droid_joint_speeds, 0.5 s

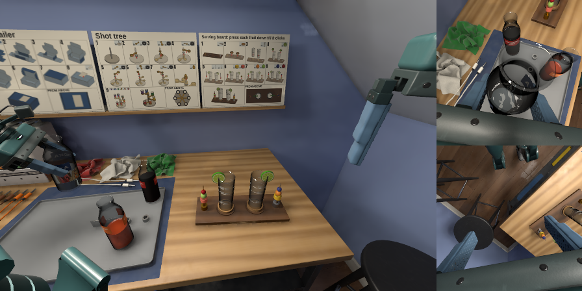R joints 120 29 -72 100 -55 115 -97, 338 -101 406, 0 0 -100, 0 100 0, 110. L joints 110 120 -82 94 113 -92 110, 262 593 246, 54 -30 -79, -69 -69 -21, 59. Torso joints 433. Base. Head 26 29. Camera 111 40 509, 79 38 -48, 43 -90 0

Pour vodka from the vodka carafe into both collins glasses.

[-0.01, 0.01, 0.00, 0.02, -0.01, -0.01, 0.00, 0.00, -0.04, -0.39, 0.10, 0.42, -0.20, 0.14, 0.24, 0.58, 0.006, 0.000, 0.000, 0.000, 0.00, 0.00]
